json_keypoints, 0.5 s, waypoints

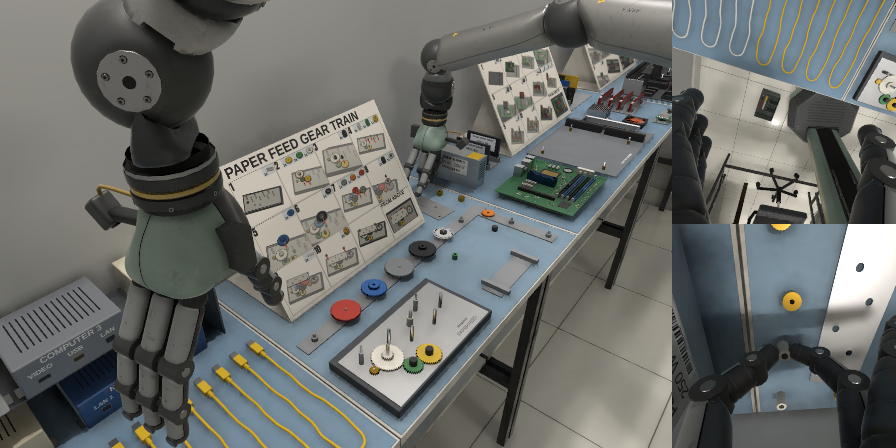R 599 -522 831, 2 8 -100, 14 99 8, 7, tips 0 -13 145, 23 89 140, 0 11 147, -23 87 140. L 474 340 1121, 0 0 -100, 0 -100 0, 126, tips 0 76 145, 23 -74 147, 0 -74 147, -23 -74 147. Base. Camera 233 533 1426, 44 -71 -55, -87 -49 -5
{"right": {"points": [597.4, -531.7, 951.0, 597.3, -535.1, 830.3, 601.1, -508.9, 832.5], "thumb": [0.0, -12.9, 144.9], "index": [23.0, 89.3, 139.8], "middle": [0.0, 11.4, 146.8], "ring": [-23.0, 86.6, 140.4]}, "left": {"points": [474.4, 339.7, 1241.0, 474.1, 266.6, 1121.0, 474.1, 412.7, 1121.0], "thumb": [0.0, 75.7, 144.9], "index": [23.0, -74.1, 146.5], "middle": [0.0, -74.1, 146.5], "ring": [-23.0, -74.1, 146.5]}, "base": [0.0, 0.0, 0.000]}

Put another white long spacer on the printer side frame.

{"right": {"points": [597.4, -532.3, 965.8, 597.7, -532.4, 845.3, 600.6, -512.7, 847.0], "thumb": [0.0, -7.7, 143.1], "index": [23.0, 93.1, 136.9], "middle": [0.0, 3.7, 144.0], "ring": [-23.0, 86.7, 140.3]}, "base": [0.0, -0.1, 0.000]}
